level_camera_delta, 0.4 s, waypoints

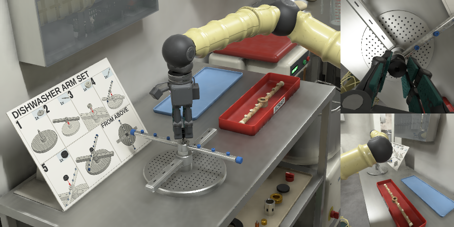R -7 758 1383, 0 100 0, -7 0 100, 30. Camera 906, -3 46 89, 100 6 0

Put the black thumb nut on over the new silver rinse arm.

R499513501500502500470
